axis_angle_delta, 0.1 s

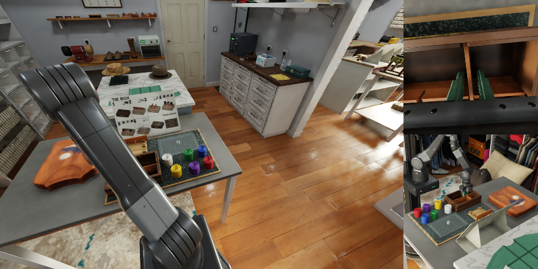R 481 182 45, 0 0 -100, 1 100 0, 22. Base. Camera -88 -27 728, 72 -25 -64, -33 -94 0

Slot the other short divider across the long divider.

position: 0.1 0.0 0.4; rotation: 0.55 -0.83 -0.06 0.1
base: 0.0 0.0 0.0
